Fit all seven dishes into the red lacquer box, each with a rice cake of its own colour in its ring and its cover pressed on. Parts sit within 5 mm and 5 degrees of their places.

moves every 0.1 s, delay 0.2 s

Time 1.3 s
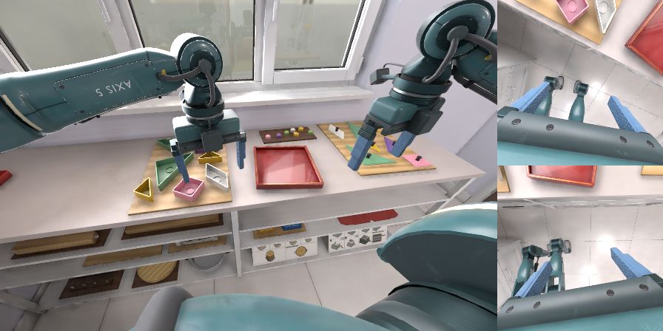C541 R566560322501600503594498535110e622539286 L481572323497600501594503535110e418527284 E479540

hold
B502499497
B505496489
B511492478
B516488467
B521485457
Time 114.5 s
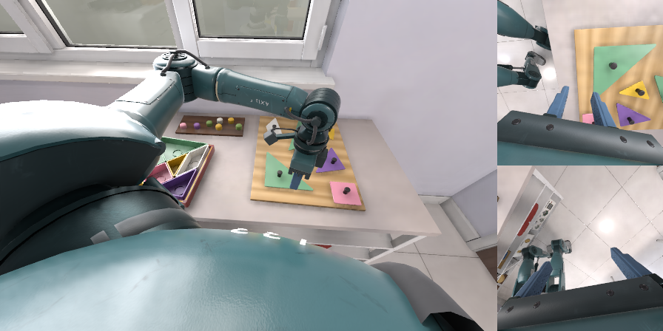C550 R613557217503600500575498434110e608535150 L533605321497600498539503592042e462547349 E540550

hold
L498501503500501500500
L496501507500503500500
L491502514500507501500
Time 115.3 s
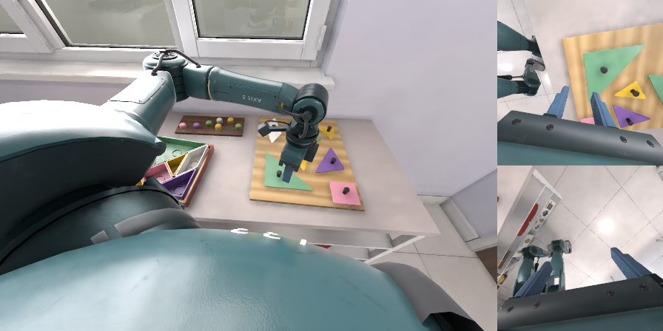C550 R613557217503600500575498434110e608535150 L528606329496600499550503587042e457546349 E540550

L480506541501517502500
L480506541501517501500
L480506541501517501500
L480506542502517501500
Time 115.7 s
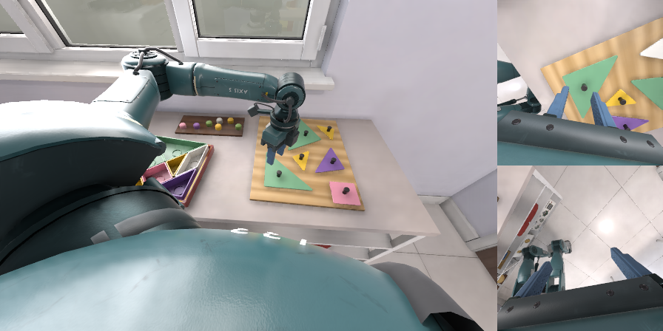C550 R613557217503600500575498434110e608535150 L520608346493600502569504572042e447546348 E540550

L481506542502517501500
L481507540502517502500
L482507538502517501500
L482505538502517501500
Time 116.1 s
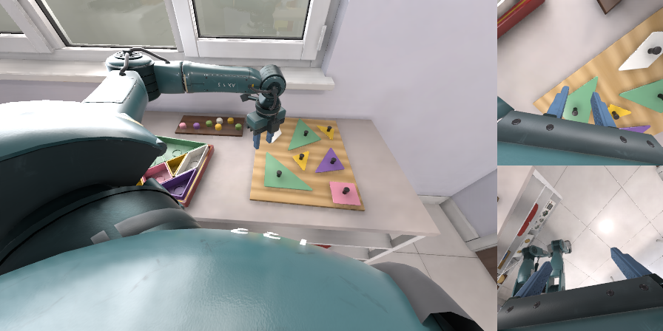C550 R613557217503600500575498434110e608535150 L510611366492600506587504550042e439546346 E540550

L481504539502517501500e495496499
L481504540502517500500
L480503540503517500500
L480504538503516501500
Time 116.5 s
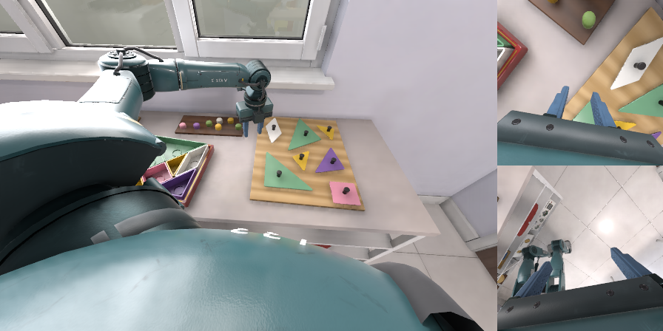C550 R613557217503600500575498434110e608536150 L501613384494599510597504526042e437545346 E540550

L481505537502516501500
L485507533501514500500
L486509530502511500500
L489512524502507500500
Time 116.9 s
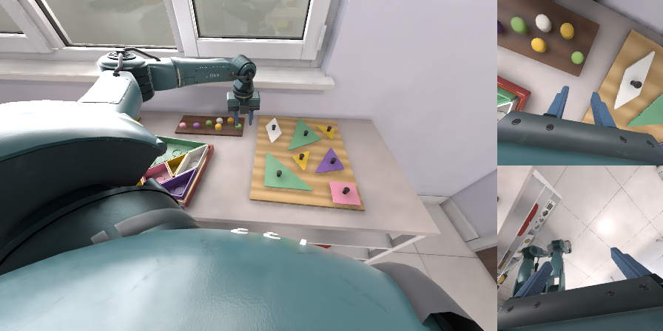C550 R613557217503600500575498434110e608536150 L493616400496599514600504503042e437546346 E540550

L491514519501504500500
L494513514
L496511509500501500500
L498506506
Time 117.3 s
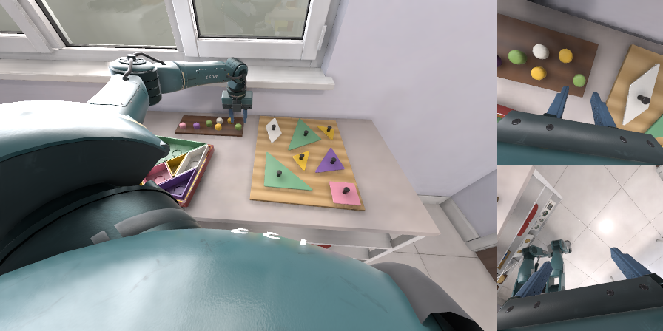C550 R613557217503600500575498434110e608536150 L489621409497599515600504496042e441549346 E540550

L500503504
L500502502
hold
hold
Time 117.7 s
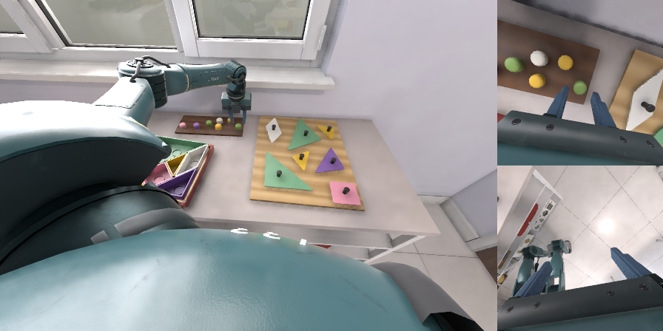C550 R613557217503600500575498434110e608536150 L488623410497599515600504495042e443550347 E540550

hold
L500502500
L500504501500500500503
L500508501
L500510501500500500496
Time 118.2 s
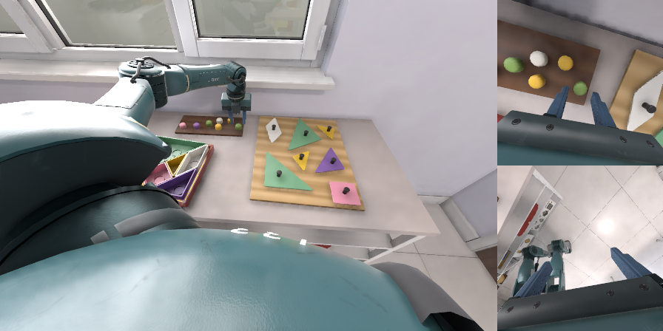C550 R613557217503600500575498434110e608536150 L488624411497599515600504495044e443550347 E540550

L500511501
L501511502
L501508502
L500504501
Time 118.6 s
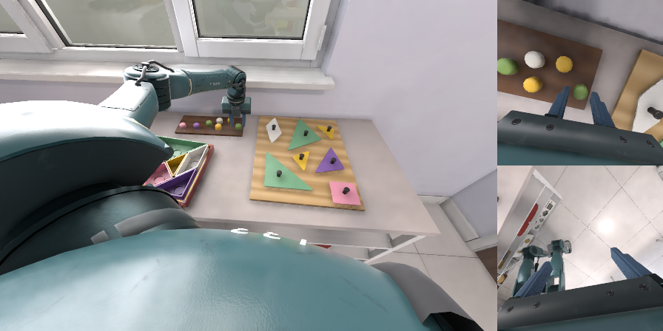C550 R613557217503600500575498434110e608536151 L488629411497599515600504495040e445552347 E540550

hold
L500501500
hold
hold
L500500500500500500497
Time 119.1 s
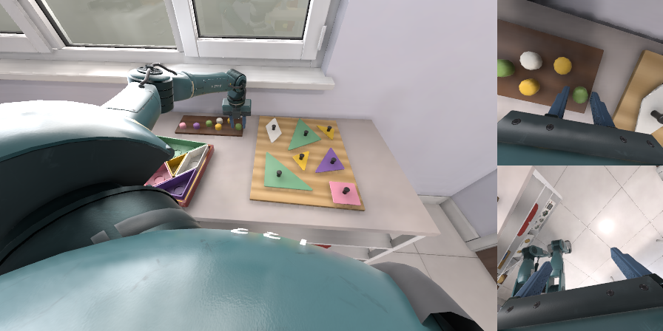C550 R613557217503600500575498434110e608536150 L488630412497599515600504495040e446553347 E540550

hold
hold
L500500500500500500497
hold
L500500500500500500497
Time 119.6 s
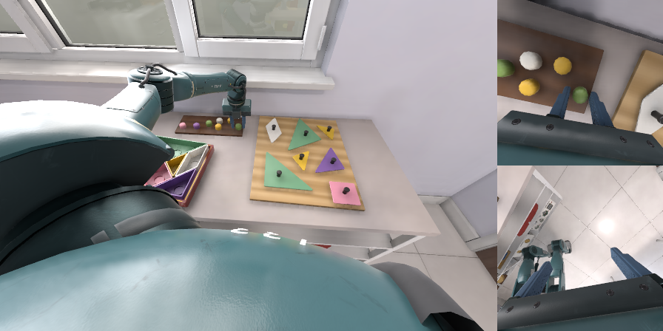C550 R613557217503600500575498434110e608536150 L488630412497599515600504495034e446553347 E540550

hold
L500500500500500500497
hold
L500500500500500500497
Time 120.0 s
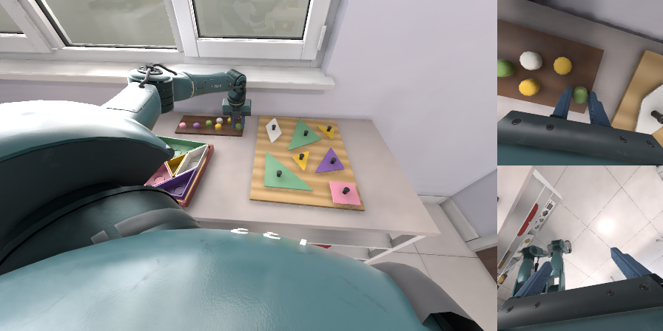C550 R613557217503600500575498434110e608536150 L488630412497599515600504495028e446553347 E540550

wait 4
L500497500
L500494500
L500491499
L500487498
